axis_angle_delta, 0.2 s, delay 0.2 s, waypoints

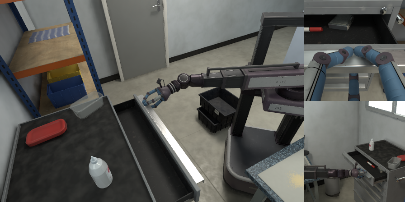R 394 -747 78, 68 -69 -24, -70 -52 -49, 13, tips 0 -10 147, 9 3 147, -21 11 145. Camera 1066 -394 695, -71 -33 -62, -35 93 -10

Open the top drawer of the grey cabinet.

position: -8.2 8.1 -0.5; rotation: 0.52 0.83 0.21 1.3; gripper: 0.0; thumb: 0.0 1.4 -0.7; index: -1.2 0.7 -0.4; middle: 1.7 -0.9 -1.0
